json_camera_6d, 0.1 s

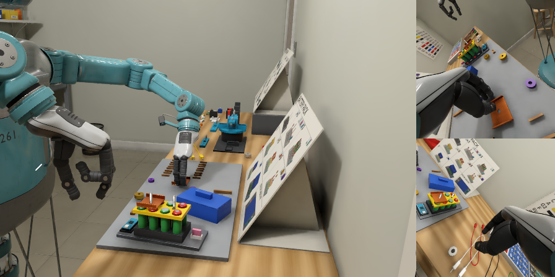R -186 81 575, -2 96 29, 100 -1 9, 12, tips 15 28 125, 15 66 125, 6 44 74. L -75 117 1052, -2 96 29, 2 -29 96, 14, tips 15 -28 124, 24 -55 125, 7 -58 124. Camera 442, 2 -96 -28
{"right": {"position": [-0.186, 0.081, 0.575], "rotation": [-0.092, -0.287, 0.953, 0.996, -0.007, 0.094], "gripper": 0.012, "thumb": [0.015, 0.028, 0.125], "index": [0.015, 0.066, 0.125], "middle": [0.006, 0.044, 0.074]}, "left": {"position": [-0.075, 0.117, 1.052], "rotation": [-1.000, -0.028, 0.013, 0.020, -0.287, 0.958], "gripper": 0.014, "thumb": [0.015, -0.028, 0.124], "index": [0.024, -0.055, 0.125], "middle": [0.007, -0.058, 0.124]}}

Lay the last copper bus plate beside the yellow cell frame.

{"right": {"position": [-0.186, 0.081, 0.575], "rotation": [-0.090, -0.287, 0.954, 0.996, -0.007, 0.092], "gripper": 0.012, "thumb": [0.016, 0.028, 0.125], "index": [0.015, 0.066, 0.125], "middle": [0.006, 0.044, 0.075]}, "left": {"position": [-0.073, 0.104, 1.052], "rotation": [-0.999, -0.035, 0.038, 0.046, -0.277, 0.960], "gripper": 0.036, "thumb": [0.015, -0.017, 0.124], "index": [0.024, -0.071, 0.125], "middle": [0.007, -0.071, 0.125]}}
